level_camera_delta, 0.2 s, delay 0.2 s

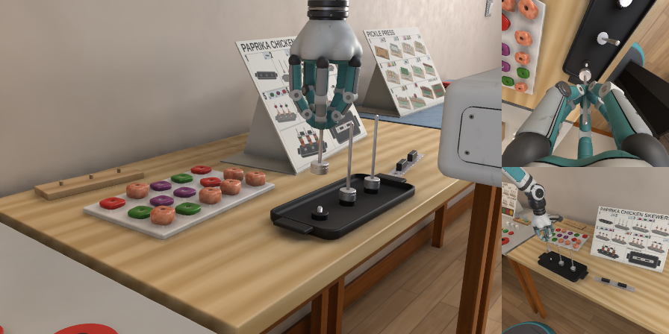R 110 165 810, -1 100 0, 40 0 -92, 1, tips 0 -9 145, 8 -3 145, 5 7 145, -5 7 145, -8 -3 145. Base. Camera 334, 0 29 96, 100 0 0

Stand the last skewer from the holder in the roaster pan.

R505500501500495499499t500507496i490503494m495493495r507491494l508504495 B500500500
